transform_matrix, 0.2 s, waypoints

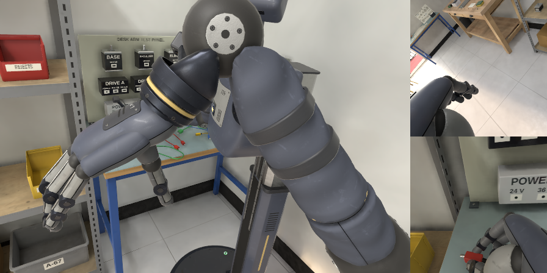R 513 -514 57, 66 7 -74, 11 -99 0, 0, tips 16 36 124, 16 58 125, 6 44 66, -10 41 58, -21 40 53. L 389 470 442, 0 0 -100, -100 0 0, 96, tips 15 12 123, 21 -106 124, 4 -106 125, -13 -107 122, -28 -104 102. Base. Camera 360 731 666, -24 -86 -46, -97 22 9
right matrix: 0.739 0.108 0.665 0.513 0.083 -0.994 0.070 -0.514 0.669 0.003 -0.744 0.057; gripper: 0.000; thumb: 0.016 0.036 0.124; index: 0.016 0.058 0.125; middle: 0.006 0.044 0.066; ring: -0.010 0.041 0.058; little: -0.021 0.040 0.053
left matrix: 0.000 -1.000 0.000 0.389 -1.000 0.000 0.000 0.470 0.000 0.000 -1.000 0.442; gripper: 0.096; thumb: 0.015 0.012 0.123; index: 0.021 -0.106 0.124; middle: 0.004 -0.106 0.125; ring: -0.013 -0.107 0.122; little: -0.028 -0.104 0.102
base: 0.000 0.000 0.000

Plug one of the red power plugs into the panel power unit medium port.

right matrix: 0.747 -0.053 0.662 0.506 -0.041 -0.999 -0.034 -0.518 0.663 -0.002 -0.748 0.083; thumb: 0.020 0.073 0.105; index: 0.024 0.021 0.104; middle: 0.006 0.044 0.064; ring: -0.010 0.042 0.056; little: -0.021 0.040 0.052
left matrix: 0.000 -1.000 0.000 0.389 -1.000 0.000 -0.001 0.470 0.001 0.000 -1.000 0.442
